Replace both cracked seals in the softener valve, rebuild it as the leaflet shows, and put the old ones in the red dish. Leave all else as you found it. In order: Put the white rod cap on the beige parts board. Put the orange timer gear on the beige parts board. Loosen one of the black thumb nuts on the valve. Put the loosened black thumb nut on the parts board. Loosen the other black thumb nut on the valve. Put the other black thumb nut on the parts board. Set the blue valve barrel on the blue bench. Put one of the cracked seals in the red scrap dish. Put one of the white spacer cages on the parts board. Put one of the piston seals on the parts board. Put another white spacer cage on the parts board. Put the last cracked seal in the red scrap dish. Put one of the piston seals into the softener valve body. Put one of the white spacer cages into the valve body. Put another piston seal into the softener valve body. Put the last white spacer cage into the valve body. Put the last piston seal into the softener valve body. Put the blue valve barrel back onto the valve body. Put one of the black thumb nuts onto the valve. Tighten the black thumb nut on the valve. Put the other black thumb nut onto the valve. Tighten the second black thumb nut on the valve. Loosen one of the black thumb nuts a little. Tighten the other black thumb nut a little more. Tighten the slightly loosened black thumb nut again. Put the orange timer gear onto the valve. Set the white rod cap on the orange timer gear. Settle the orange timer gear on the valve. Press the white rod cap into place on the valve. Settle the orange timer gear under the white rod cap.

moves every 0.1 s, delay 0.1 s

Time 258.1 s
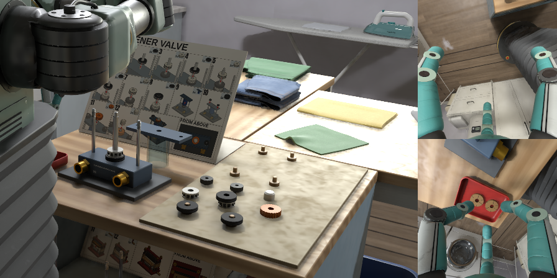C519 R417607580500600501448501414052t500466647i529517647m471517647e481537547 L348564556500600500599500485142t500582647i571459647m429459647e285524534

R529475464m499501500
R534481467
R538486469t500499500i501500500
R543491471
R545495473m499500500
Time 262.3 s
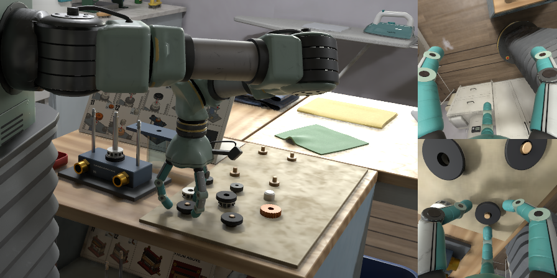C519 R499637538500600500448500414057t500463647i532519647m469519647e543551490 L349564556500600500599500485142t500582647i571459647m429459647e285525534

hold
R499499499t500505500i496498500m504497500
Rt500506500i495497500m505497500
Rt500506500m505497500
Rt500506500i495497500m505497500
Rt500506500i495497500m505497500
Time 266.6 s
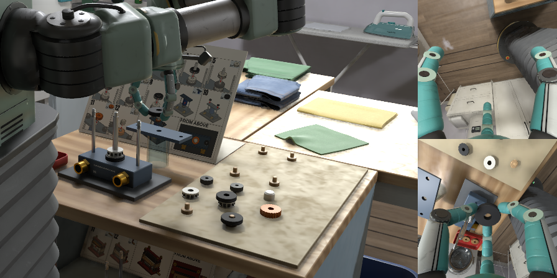C519 R478593563500600500448500414038t500474647i524514647m477513646e529530514 L348564556500600500599500485142t500582647i571459647m429459647e285525534

R465496528
R464498529
R463498528
R465500527
R472504521
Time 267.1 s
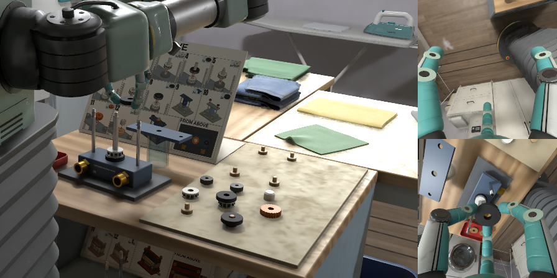C519 R462593575500600500448500414038t500474647i524514647m477513646e514528528 L348564556500600500599500485142t500582647i571459647m429459647e284524534

R480510515i490493496m510496496
R490514507
R497514501
R501509499
hold
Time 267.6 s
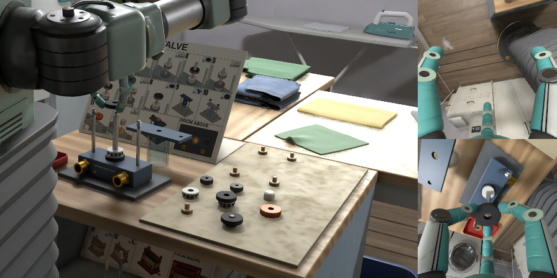C519 R456598579500600500448500414038t500474647i525514647m478514646e509532533 L348564556500600500599500485142t500582647i571459647m429459647e284524534

hold
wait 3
R501499498
R502499497i489494495m508494496
hold
hold
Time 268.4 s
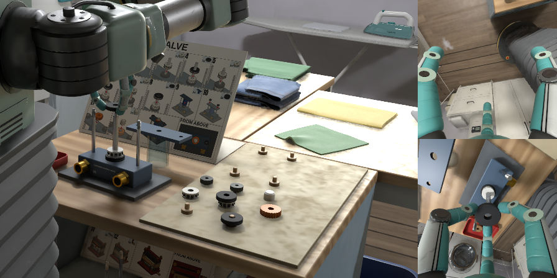C519 R456599579500600500448500414038t500474647i524514646m477513646e509532533 L348564556500600500599500485142t500582647i571459647m429459647e284524534

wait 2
R500499499
R500500499i490493496m510496497
R500501499
R500502498
R500503498
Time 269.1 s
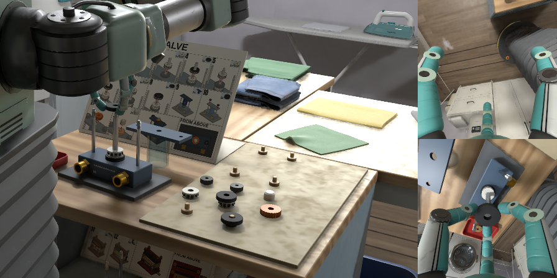C519 R456599579500600500448500414038t500474647i524514646m477513646e509533533 L348564556500600500599500485142t500582647i571459647m429459647e284524534

R500504498
R501504499
R501504499
R501503499
R501504498
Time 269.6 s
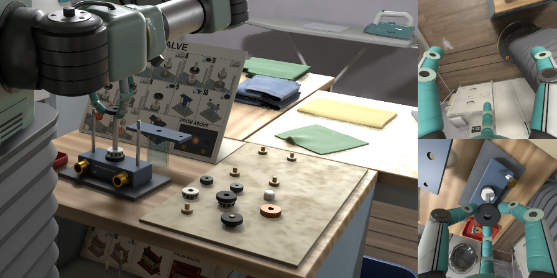C519 R456601579500600500448500414038t500474647i524514646m477513646e509534533 L348564556500600500599500485142t500582647i571459647m429459647e284524534

R501504498
R501504498
R501503499
R501503499
R501504499t500509497i489493496m510494496
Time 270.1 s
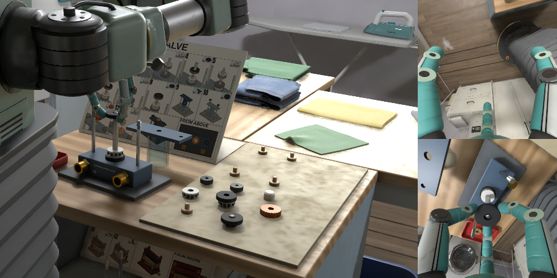C519 R456603579500600500448500414038t500474646i524514646m477514646e510535533 L348564556500600500599500485142t500582647i571459647m429459647e284524534

R501499499t500510496i487492495m512493495
hold
hold
Ri487491495
Rm513493495
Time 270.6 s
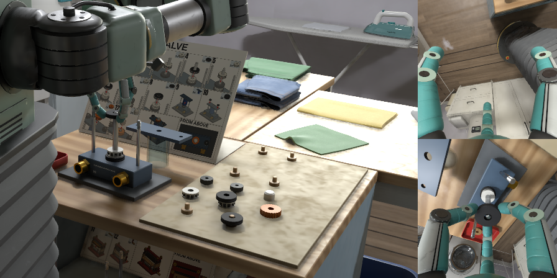C519 R457603579500600500448500414037t500475646i524515646m477513646e509535533 L348564556500600500599500485142t500582647i571459647m429459647e284524534

hold
R501499498
Rt500508498i489493497m509495497
R501499497
R500500498i489493496
R500500498
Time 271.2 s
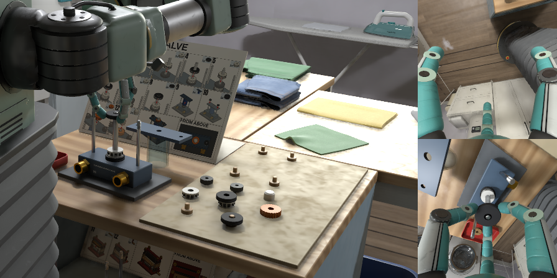C519 R457603579500600500448500414038t500474647i525514647m477514646e510535533 L348564556500600500599500485142t500582647i571459647m429459647e284524534

R500501498
R500502498
hold
R500502499
R500502499
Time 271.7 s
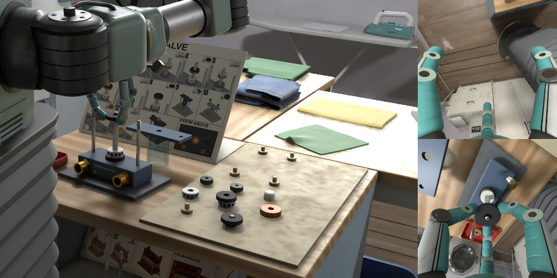C519 R457604579500600500448500414038t500474647i524514647m477513646e510536533 L348564556500600500599500485142t500582647i571459647m429459647e284524534

R501503498
R501503498
R501502498
R501502499
R500502499
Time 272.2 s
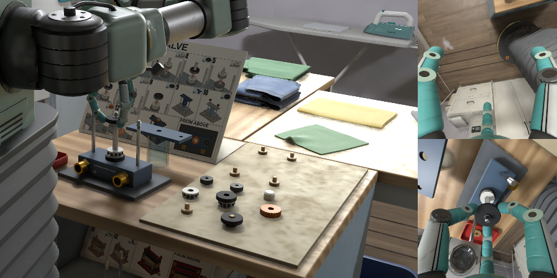C519 R457606579500600500448500414038t500474647i524514647m477513646e510537533 L348564556500600500599500485142t500582647i571459647m429459647e284524534

R500504499
R500504499
R501505499
R501505499
R501506498
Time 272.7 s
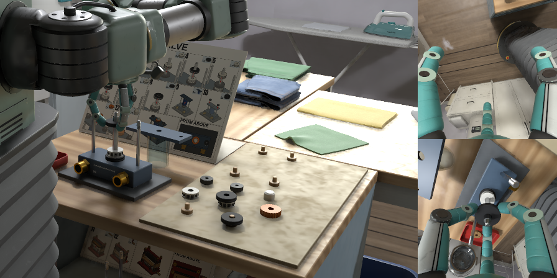C519 R457608579500600500448500414038t500474647i524514647m477513647e510538533 L348564556500600500599500485142t500582647i571459647m429459647e284524534

R501506498
R500506498
R500506499
R500506499
R501505499
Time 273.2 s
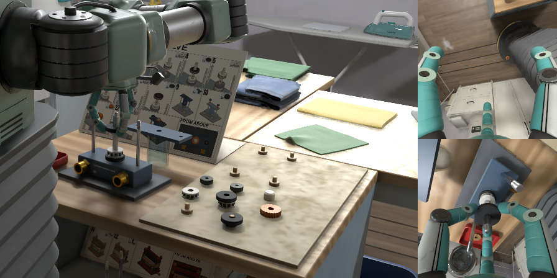C519 R457611579500600500448500414038t500474647i524514647m477513647e510541534 L348564556500600500599500485142t500582647i571459647m429459647e284524534

R501505499
R500505498
R500506498
R499506498
R500506499
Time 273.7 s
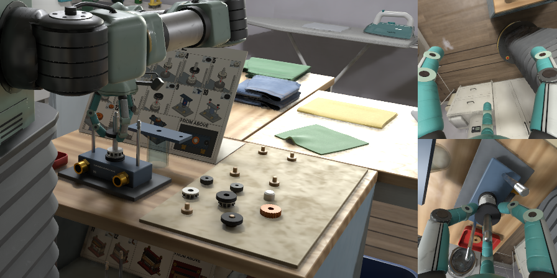C519 R457614579500600500448500414038t500474647i524514647m477513647e510542534 L348564556500600500599500485142t500582647i571459647m429459647e284524534

R501506499
R501506499
R501505499
R501505498
R501506498
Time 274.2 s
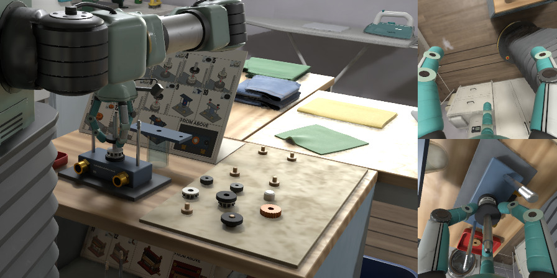C519 R457618579500600500448500414038t500474647i524514647m477513647e509544534 L348564556500600500599500485142t500582647i571459647m429459647e284524534

R501506498
R500506499
R500504499
R500503499
R500502499
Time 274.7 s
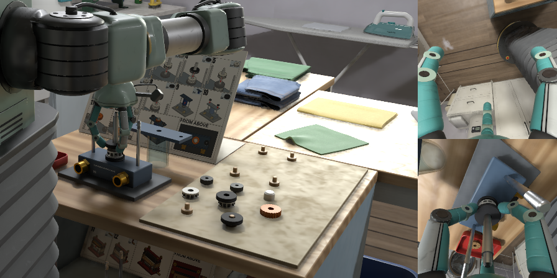C519 R457621579500600500448500414038t500474647i524514647m477513647e509546534 L348564556500600500599500485142t500582647i571459647m429459647e284524534

R500502499
R500502499
R501502499
R501502499
R501502498
